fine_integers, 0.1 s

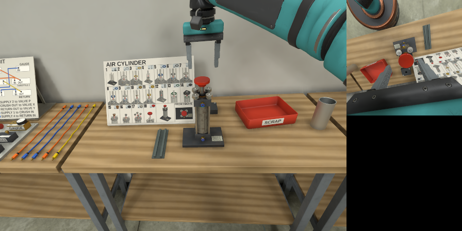R 568 138 321, 0 0 -100, 25 97 0, 70. Base. Camera -18 317 539, 83 -10 -56, -17 -98 -9
56763,13759,32063,-4027,-31153,27,7000,0,0,0

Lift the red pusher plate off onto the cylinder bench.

57506,13812,29050,-4031,-31167,-112,7000,3,-1,-1
